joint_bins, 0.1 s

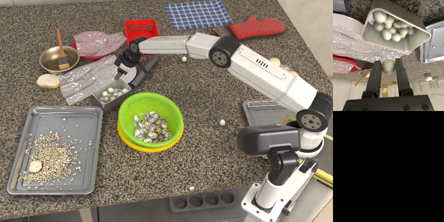R joints -3 72 45 14 38 -29, 820 60 138, 43 17 -89, -38 93 0, 22. Camera 105 828 1134, 35 -55 -76, -82 -57 5

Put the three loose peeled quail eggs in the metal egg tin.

128 135 122 129 127 127 79
